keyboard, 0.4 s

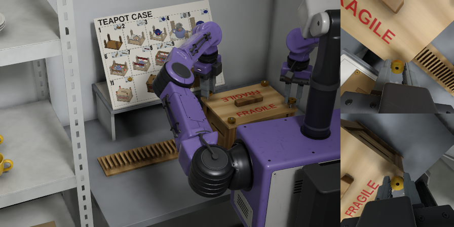R 407 944 1555, 0 100 1, 96 0 -28, 26. L 133 942 1605, 7 100 6, -59 9 -80, 26. Base. Camera 1133, 0 54 84, 100 -1 0

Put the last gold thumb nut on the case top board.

R> a1 r2 s2 x25 L> x26
